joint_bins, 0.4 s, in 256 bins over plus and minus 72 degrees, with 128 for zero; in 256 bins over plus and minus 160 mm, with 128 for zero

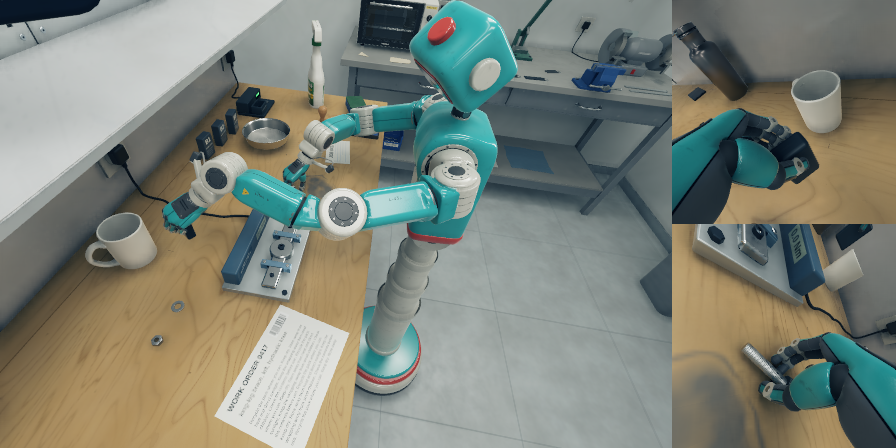R joints 67 25 -68 98 54 -68 22, 380 11 990, 0 0 -100, 71 71 0, 15, tips 10 17 83, 16 44 83, 4 40 83, -6 27 44, -14 26 40. L joints 85 32 -52 47 40 -68 70, 539 261 1102, 38 -29 -88, -62 -79 0, 13, tips 10 -17 82, 15 -40 82, 2 -40 83, -8 -39 80, -18 -36 72. Torso joints 429. Camera 201 623 1550, 7 -68 -73, -98 -17 6

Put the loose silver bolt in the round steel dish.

128 128 128 128 128 128 128 0 128 134 128 128 121 128 128 123 128 128 128 128 128 128 128 128 128 128 128 128 128 128 0 128 128 128 128 128 128 128 128 128 128 128 128 128 128 128 128
